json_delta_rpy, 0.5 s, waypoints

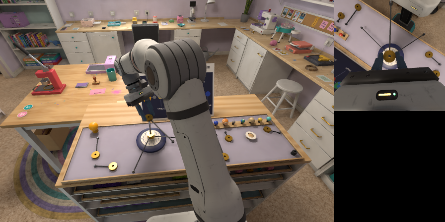R 506 165 180, -39 -31 -86, -62 78 0, 35. Base. Camera 7 141 658, 73 -8 -67, -11 -99 0

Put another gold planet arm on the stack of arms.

{"arm": {"position": {"x": -0.8, "y": -1.0, "z": -16.3}, "grip": 0.23}}
